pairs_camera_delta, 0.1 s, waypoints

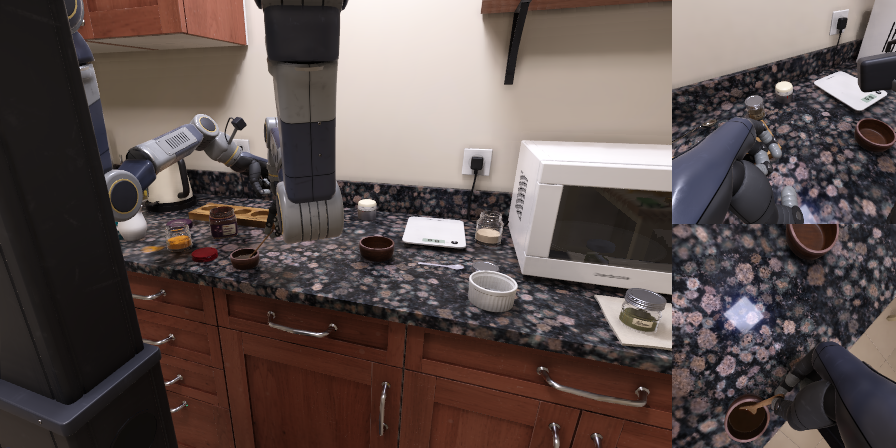R -155 19 866, -62 70 35, 76 64 8, 0, tips 15 40 124, 17 54 125, 6 45 63, -10 43 56, -22 42 51. L -159 -79 962, 47 88 1, -53 30 -79, 22, tips 17 -21 106, 17 -72 108, 6 -44 74, -10 -41 66, -22 -39 59. Base. Camera 409, -1 -94 -35

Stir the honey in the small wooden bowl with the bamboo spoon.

R: position x=-16 y=+3 z=-4 rotation rx=+0.0 ry=+0.0 rz=+0.0 grip=+1 thumb thumb_x=+1 thumb_y=+9 thumb_z=-3 index index_x=+2 index_y=-9 index_z=-4 middle middle_x=+0 middle_y=+0 middle_z=+0 ring ring_x=+0 ring_y=+0 ring_z=+0 little little_x=+1 little_y=-1 little_z=+0 | L: position x=+0 y=+0 z=-1 rotation rx=-0.1 ry=-0.6 rz=+0.1 grip=+1 thumb thumb_x=+0 thumb_y=+0 thumb_z=+0 middle middle_x=+0 middle_y=+0 middle_z=+0 little little_x=+0 little_y=+0 little_z=-1 | base forward=+0 left=+0 turn_left=+0.0
